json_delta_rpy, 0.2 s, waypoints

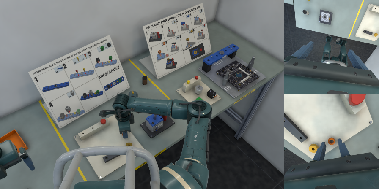R 478 -291 884, 0 0 -100, 90 -43 0, 38. L 354 138 1202, 0 0 -100, 0 -100 0, 110. Base. Camera -74 -2 1860, 54 -37 -76, -57 -82 0

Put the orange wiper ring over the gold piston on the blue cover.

{"right": {"position": {"x": 0.0, "y": 0.0, "z": -11.0}}, "left": {"position": {"x": 0.0, "y": -0.1, "z": -0.3}}}
